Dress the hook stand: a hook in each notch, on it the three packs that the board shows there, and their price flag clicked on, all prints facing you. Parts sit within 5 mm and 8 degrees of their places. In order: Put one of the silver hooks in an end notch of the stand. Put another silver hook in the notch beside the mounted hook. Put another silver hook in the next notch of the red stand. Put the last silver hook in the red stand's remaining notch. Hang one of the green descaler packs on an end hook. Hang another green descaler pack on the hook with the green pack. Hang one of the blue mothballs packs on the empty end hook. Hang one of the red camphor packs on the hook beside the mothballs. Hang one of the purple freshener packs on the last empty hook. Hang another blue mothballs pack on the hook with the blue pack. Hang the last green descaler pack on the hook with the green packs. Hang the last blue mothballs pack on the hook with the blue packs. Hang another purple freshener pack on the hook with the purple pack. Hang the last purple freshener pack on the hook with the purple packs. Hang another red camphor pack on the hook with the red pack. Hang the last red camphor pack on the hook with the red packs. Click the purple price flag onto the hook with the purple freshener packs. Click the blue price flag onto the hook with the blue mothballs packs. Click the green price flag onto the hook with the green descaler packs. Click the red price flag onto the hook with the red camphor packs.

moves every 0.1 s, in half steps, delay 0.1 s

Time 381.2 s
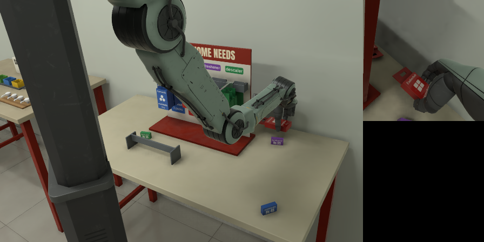C528 R589677561500600509545492589054t520517649i530592650m508588650r487552568e520620464

R500498500e500524500
Re500532500
Re500532500
Re501534502
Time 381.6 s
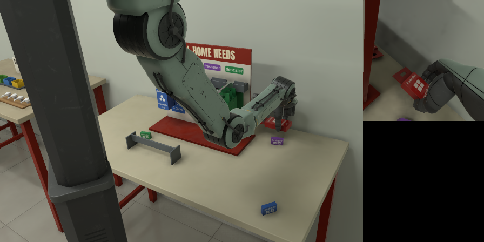C528 R589677561501600509545491589054t520517649i530592650m508588650r487552568e520624464

Re501534502
R500500500e502530503
Re502524503
Re501518502
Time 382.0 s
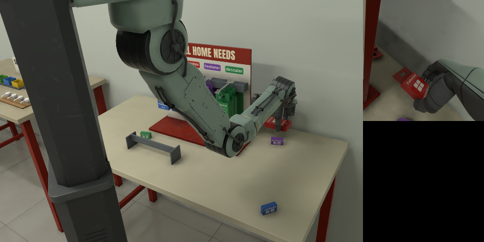C528 R589677561501600509545491589054t520517649i530592650m508588650r487552568e520633464

R500500500
hold
hold
hold
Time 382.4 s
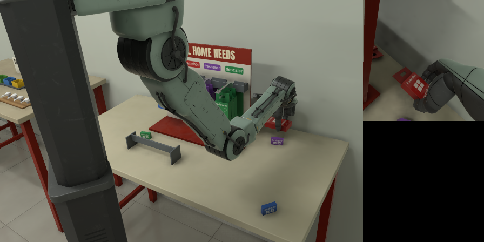C528 R589677561501600509545491589054t520517649i530592650m508588650r487552568e520634465

R501498494506502498500
R502494486514504495500
R502486476521506492500
R500480470528508491500
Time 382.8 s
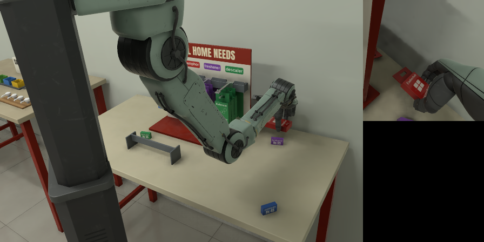C528 R589676560503599514547486587054t520517649i530592650m508588650r487552568e518636462

R499478466531510492500
R500478467528512491500
R499478468530512493500
R496478468531512494500
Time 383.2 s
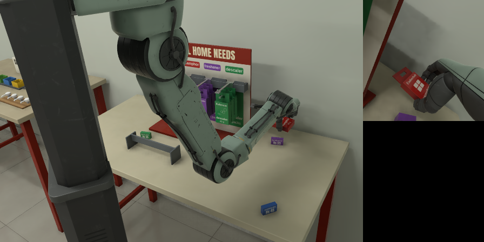C528 R589670553512592537552462577054t520517649i530592650m508588650r487552568e507645447

R495480466531514494500
R494482465529514496500
R492484466530514497500
R491484472530514497500
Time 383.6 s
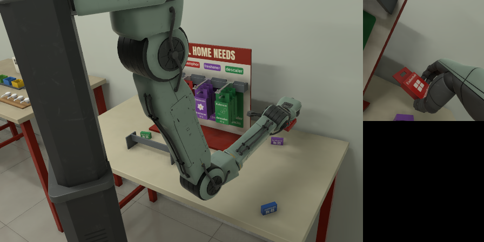C528 R588666547520582553556446563054t519517649i530592650m508588650r487552568e500648439

R490486473529514498500
R488488474530516500500
R488490474528516501500
R487492472528516501500
